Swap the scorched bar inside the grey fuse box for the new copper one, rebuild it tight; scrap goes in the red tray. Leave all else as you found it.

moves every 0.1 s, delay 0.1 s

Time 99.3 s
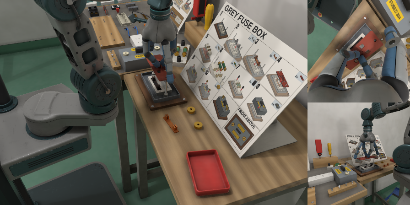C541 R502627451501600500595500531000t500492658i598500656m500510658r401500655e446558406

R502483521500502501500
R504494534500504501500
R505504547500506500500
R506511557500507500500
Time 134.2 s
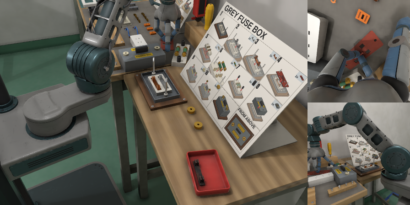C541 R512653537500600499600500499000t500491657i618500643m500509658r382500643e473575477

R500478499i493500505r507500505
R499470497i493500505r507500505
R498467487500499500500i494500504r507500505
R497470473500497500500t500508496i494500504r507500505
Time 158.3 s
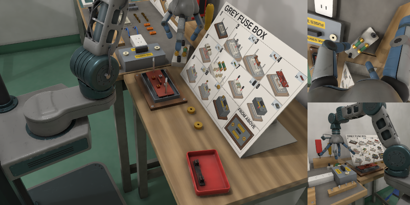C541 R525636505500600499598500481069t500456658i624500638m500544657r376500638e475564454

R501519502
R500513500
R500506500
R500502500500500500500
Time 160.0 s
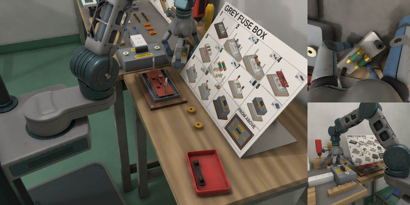C541 R525654506500600500598500481069t500456658i624500638m500544657r376500638e477566456

hold
Rt500512500m500488500
R500501499
Rt500512500m500488500
R500501500t500502499m500496499r501500501
Rt500508496i497500502m500486494r504500504
Rt500515493i494500505m500476489r507500506
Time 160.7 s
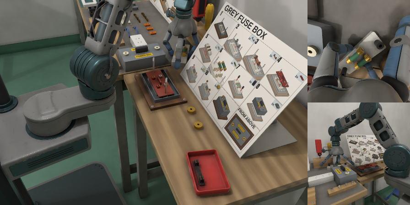C541 R525654505500600500598500481052t500465658i624500638m500536658r376500638e477566456

Rt500518492i493500506m500473487
Rt500518493i493500505m500473488r507500505
Ri493500505r507500505
R500495500i493500505r507500505
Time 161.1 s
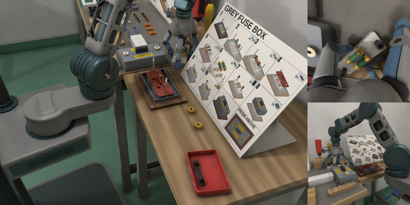C541 R525654505500600500598500481050t500466657i618500644m500535657r383500644e477566456

R500488500i493500505r507500505
R500479499i493500505r507500505
R499471498i493500504r507500504
R496466492500498500500i493500504r507500504
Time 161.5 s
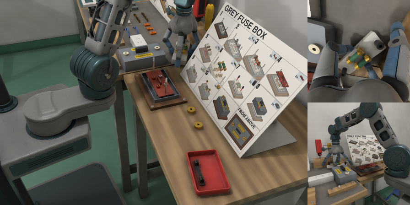C541 R525649505500600500598500481050t500466657i608500650m500535657r392500650e476565455

R492466481500495500500i492500504r507500504
R487472469500491500500i493500504r507500504e486487468
R483478460500489500500
R481482454500488501500
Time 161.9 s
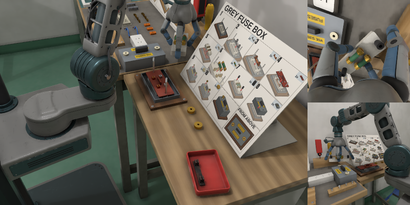C541 R521636496501600500599499490050t500466657i600500654m500535657r400500655e469560442

R480483454499487501500
R481483453499487501500
R481483453499487501500
R481484454500487500500
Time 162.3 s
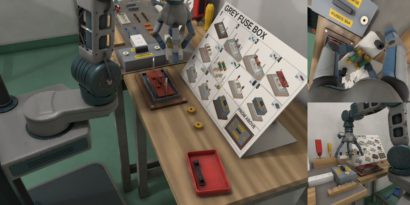C541 R514630479500600500600500506050t500466657i599500656m500535657r402500656e462557429

R481485456500488500500
R483487459499489501500
R485492464499490501500
R489500472499492501500
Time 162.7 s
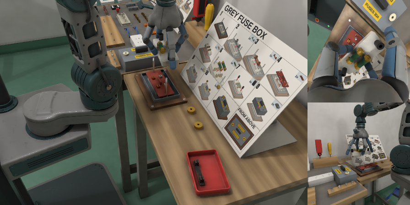C541 R506624459501600501597499525050t500466657i598500656m500535657r402500656e448557411

R492509480499494501500
R495513489
R497512496
R499508499500500500500
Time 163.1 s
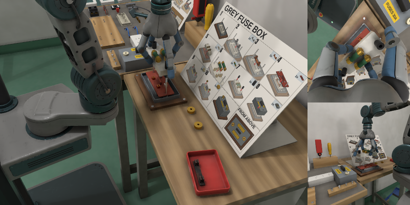C541 R503627452500600500595500532050t500466657i598500656m500535657r402500656e446557407

hold
hold
hold
hold
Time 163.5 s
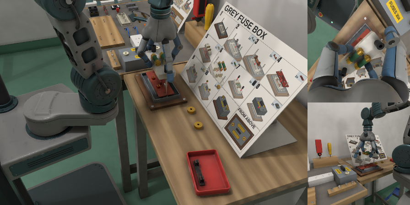C541 R502629451500600500595500532050t500466657i598500656m500535657r402500656e446557407

R500500499
R500501499
R500503500
R500504500
R499505500
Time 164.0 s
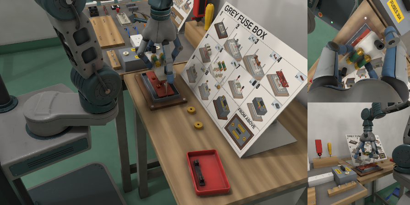C541 R503631451500600500595500532050t500466657i598500656m500535657r402500656e446557407

R499504500
R500504500
R500504500
R500505500
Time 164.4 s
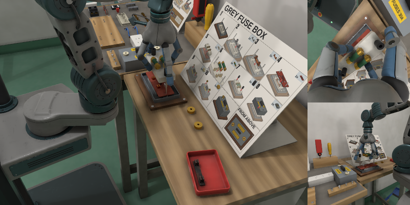C541 R502633451500600500595500532050t500466657i598500656m500535657r402500656e446557407

R500505500
R500504500
R500504500
R500504500
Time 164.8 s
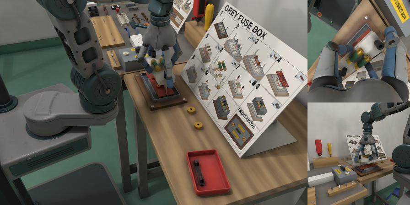C541 R502635451500600500595500532050t500466657i598500656m500535657r402500656e446557407

R500505500
R500504500
R500504500
R500504500
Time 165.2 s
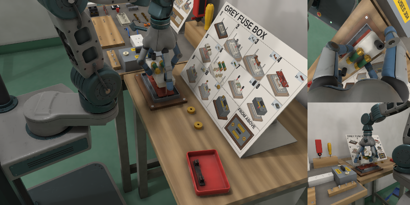C541 R502637451500600500595500532050t500466657i598500656m500535657r402500656e447557408

R500505500
R500505500
R500504500
R500504500
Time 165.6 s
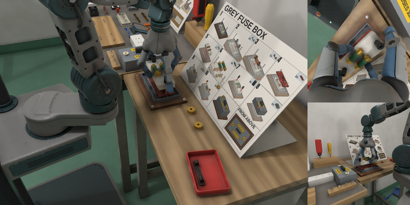C541 R503640451500600500595500532050t500466657i598500656m500535657r402500656e447557408

R499504499
R499505499
R500505500
R500505500
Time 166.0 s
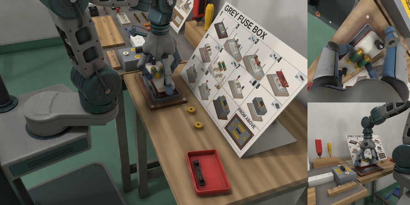C541 R502642451500600500595500532050t500466657i598500656m500535657r402500656e447557408

R500504500
R500504500
R500504500
R500505500
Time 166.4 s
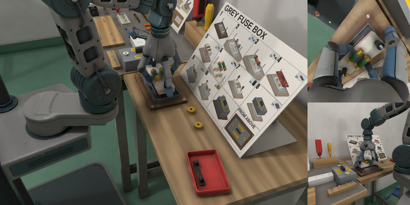C541 R502645451500600500595500532050t500466657i598500656m500535657r402500656e448557409

R500504500
R500504500
R500503500
hold
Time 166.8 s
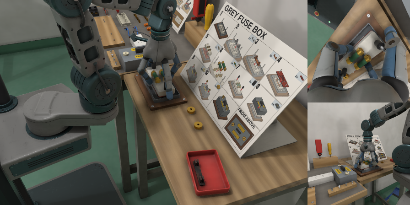C541 R503646451500600500595500532050t500466657i598500656m500535657r402500656e449557409

hold
Rt500509497i499500500m500485495
R499500500t500501500i501500500m500501500
Rt500498500i501500500m500502500
R500500500t500496500i501500500m500504500
R500499500t500492500i507500496m500507500r494500497
R500498500t500492500i513500492m500507500r487500493
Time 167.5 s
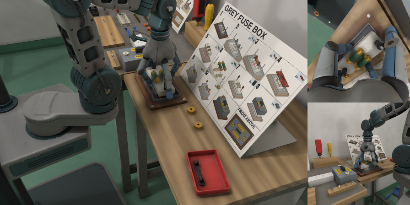C541 R502646451500600500595500532056t500463657i599500655m500538657r402500656e449557409

R500493500i514500491m500505500r477500484
R500487500i514500490r482500487
R500481500i513500490r488500491
R500478500i510500492r493500494
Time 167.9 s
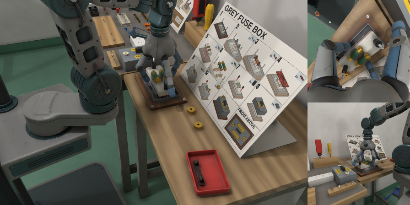C541 R502641451500600500595500532069t500456657i616500644m500544657r381500642e447557408

R500480500i507500494
R500485500
R500492500i502500498
Rr499500499
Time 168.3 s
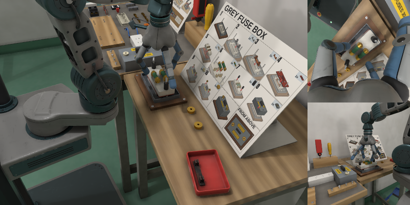C541 R502635451500600500595500532069t500456657i623500639m500544657r377500639e446557407

hold
Ri501500500
hold
R500496501500499500500t500511500m500488500
R499489502500498500500
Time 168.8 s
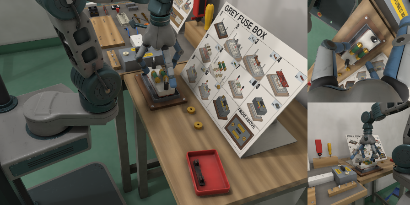C541 R502635451500600500595500532069t500456657i624500638m500544657r376500638e446557408

R497484508500492500500t500511500m500488500
R493481517500483500500t500510500m500489500
R489484529500471500500t500508498i499500501m500487496r501500501
R486491539500461500500t500503500i499500500m500496500r500500499
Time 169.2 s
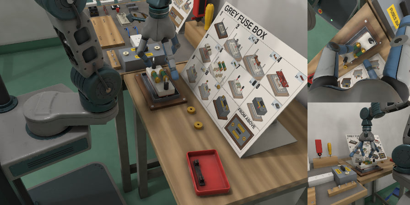C541 R501629455500600500590500544044t500468657i624500638m500531657r376500638e446557408

R484497546500454500500t500505498m500491496r501500500
R483500548500451500500t500517493i497500503m500475487r503500503
R482500547500452500500t500503499i501500500m500495498r499500500
R482500545500454500500t500511495i498500502m500482491r502500502
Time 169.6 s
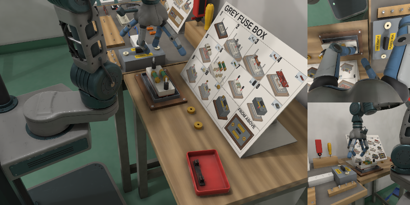C541 R494626473500600500546500589022t500478654i623500639m500519653r377500639e451557415

R484503541500457500500t500490505i502500498m500516508r498500498
R486507536501463500500
R490512527501472500500i502500498m500517508
R493516517501482500500
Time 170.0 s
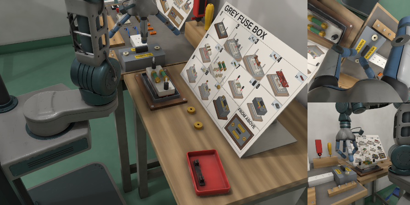C541 R487628490500600499485501599021t500477656i623500639m500518654r377500639e456556426

R497517508500491500500t500499501
R499513503500496500500
R499508501
hold
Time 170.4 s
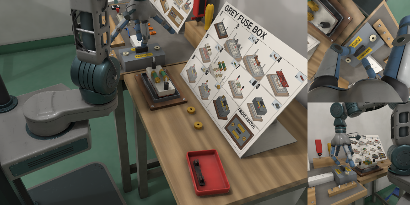C541 R485634495500600499467501594033t500473658i624500638m500526657r376500638e457556430

R500501500
hold
hold
R500508500
R500516501
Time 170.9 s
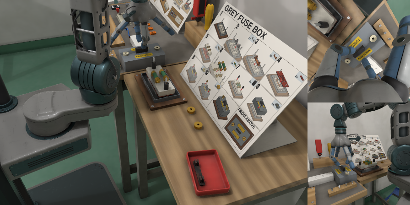C541 R485635495500600500467500595033t500474658i624500638m500526657r376500638e457556430

R500517501
R500513500
R500507499
hold
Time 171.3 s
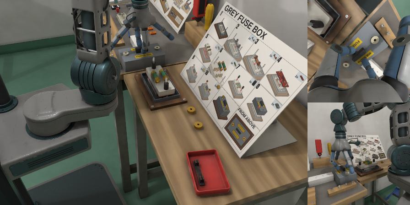C541 R485642495500600499467501595033t500474658i624500638m500526657r376500638e458557432

hold
R500501500t500506500m500494500
Rt500512500m500488500
Rt500513500m500488500
Rt500502499m500497499
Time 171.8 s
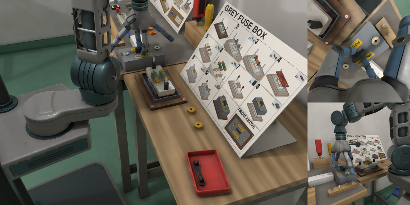C541 R485642495500600500467500595019t500481658i624500638m500519658r376500638e458557432

Rt500507496i497500503m500490495r503500503
Rt500512493i494500505m500483490r507500506
Rt500516492i493500506m500477487
Rt500514493i493500505m500479488r507500505
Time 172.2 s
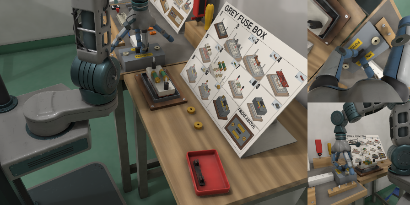C541 R485642495500600500467500595009t500486656i621500641m500514656r379500641e458557432

R500500500i493500505r507500505
R501495500i493500505r507500505
R501487499i493500505r507500505
R500475500i493500505r507500505
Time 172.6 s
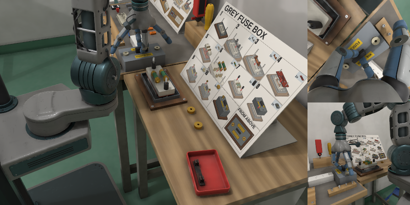C541 R485642495500600500467500595008t500487656i614500646m500514656r386500646e458557432

R500464500i493500504r507500505
R501457497500503500500i493500504r507500504
R503456490500510500500i492500504r507500504e498500488
R508461478500522500500
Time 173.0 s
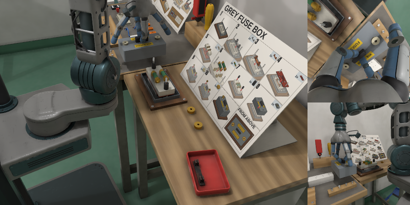C541 R486626494500600500471500596008t500487656i605500652m500514656r395500652e456556427

R513469465500535500500i494500503r505500503
R517476456500545500500
R518481452500550500500
R519484451500550501500
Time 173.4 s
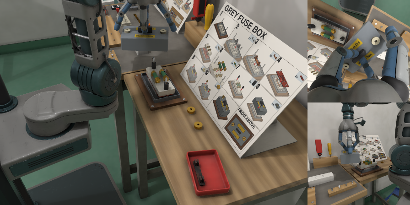C541 R492613479501600500524499597008t500487656i599500655m500514656r401500655e452557417

R518486452499550501500
R518491454499547500500
R517497458499543500500
R512506467500534500500
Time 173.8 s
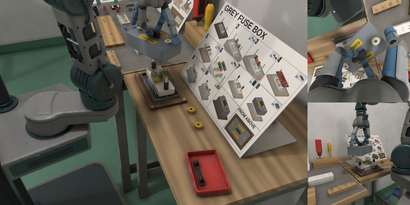C541 R499608459500600500581500559008t500487656i598500655m500514656r401500656e447557410

R508517478500523500500
R505525487499513500500
R503528494
R500528499500501500500
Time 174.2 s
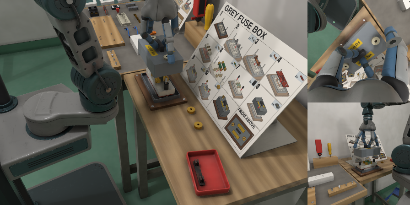C541 R502615451500600500595500533008t500487656i598500655m500514656r401500656e445558408

R499526500
R500521500
R500515500
R500509500
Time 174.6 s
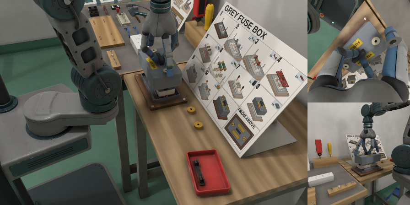C541 R503627451500600500595500532008t500487656i598500655m500514656r401500656e445558407

hold
hold
hold
hold
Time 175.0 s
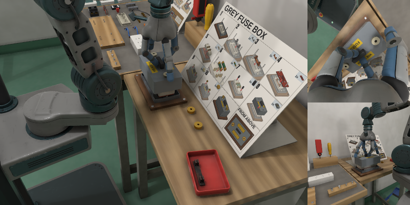C541 R503628451500600500595500532008t500487656i598500655m500514656r401500656e445558407

hold
R500500501
hold
R500502501
R500503500
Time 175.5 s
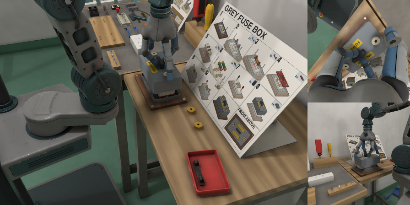C541 R503629451500600500595500532008t500487656i598500655m500514656r401500656e445558408

R499504500
R499505500
R499505500
R500504500
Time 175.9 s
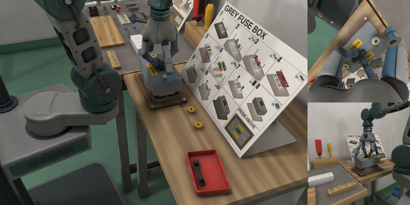C541 R502631451500600500595500532008t500487656i598500655m500514656r401500656e445558408

R500504500
R500504500
R500504500
R500504500
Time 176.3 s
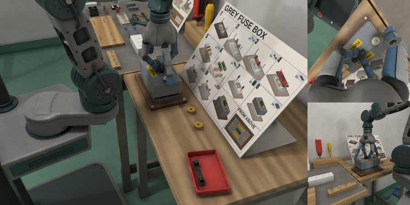C541 R502633451500600500595500532008t500487656i598500655m500514656r401500656e445558408

R500504500
R500504500
R500504500
R500504500
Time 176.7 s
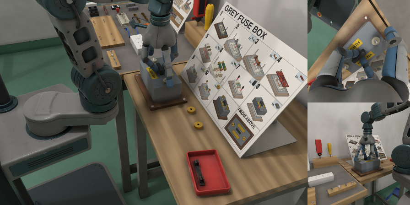C541 R502635451500600500595500532008t500487656i598500655m500514656r401500656e446558408

R500503500
hold
R500499500t500512494m500479487r499500499
hold
hold
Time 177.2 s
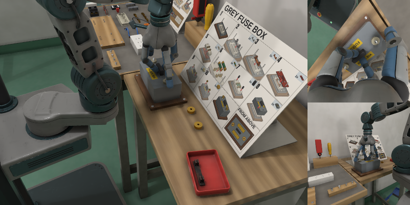C541 R502635451500600500595500532008t500487656i598500655m500514656r401500656e446558408

Rr502500500
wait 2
R500500500t500506497m500489494r499500500
Rt500500499m500499500
Rt500498500m500502500
Rt500496500m500504500
R500499500t500490501i507500496m500510500r493500496
R500497500t500489501i516500491m500511501r485500491
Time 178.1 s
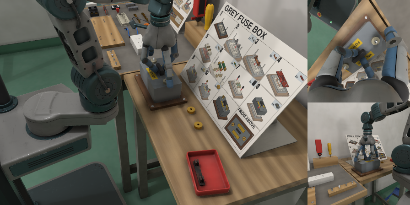C541 R502635451500600500595500532017t500482656i599500655m500518656r400500655e446558408

R500493500t500492501i518500489m500508501r483500489
R500488500i514500491r483500488
R500485500i511500492r487500491
R500486500i508500494r493500494
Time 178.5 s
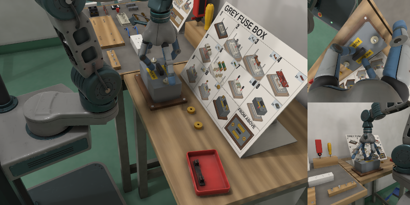C541 R502632451500600500595500532033t500474657i615500645m500526657r383500644e445558408

R500492500i507500494r495500496
R500497500
hold
hold
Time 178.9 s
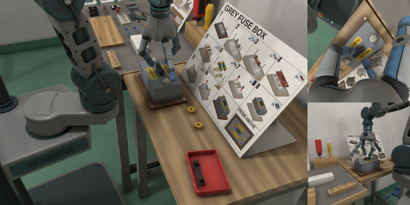C541 R502629451500600500595500532033t500474657i624500638m500526657r376500638e445558408

hold
Rt500496501i499500501m500504501r501500501
Rt500480506i492500507m500520506r508500507
Rt500457506i481500514m500544506r519500514
Rt500447501i474500517m500558500r526500517
Rt500452495i476500514m500551495r524500514
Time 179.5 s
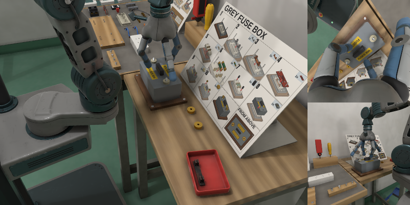C541 R502629451500600500595500532069t500455663i617500644m500542663r383500644e445558408

hold
hold
Rt500496498r503500501
hold
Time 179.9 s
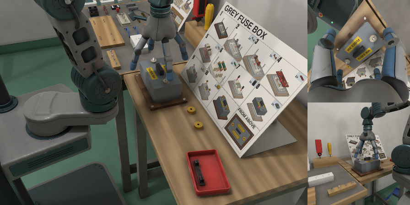C541 R502629451500600500595500532160t500408658i594500657m500592658r405500657e445558408

R501498499t500511500i488500500m500489500r512500500
R502494498t500512500i488500500r512500500
R505492496500498500500t500511499i489500499m500489499
R509493492500495500500t500510499i490500499m500491499r510500499
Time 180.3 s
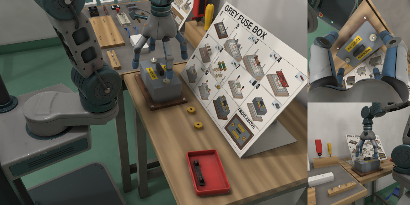C541 R503627451500600500595500532147t500418658i584500658m500583658r416500658e445558408

R516496487500493500500t500511499i489500499m500490499r510500499
R521500483500491500500t500512500i488500500m500489500r511500500
R525502479500489500500t500513500i488500500m500488500r511500500
R528503475500488500500t500513500i487500500m500488500r512500500
